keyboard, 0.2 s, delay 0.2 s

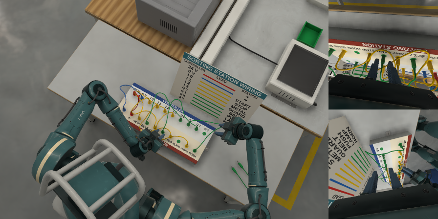R 255 1277 286, -42 87 24, -50 -1 -87, 31. L -11 1421 297, 42 77 48, -75 0 66, 25. Base. Camera 1511, 1 96 28, 100 -1 0

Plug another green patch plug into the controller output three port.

R> d11 f4 s7 k2 e7 l2 L> a4 r23 s5 e3 j1
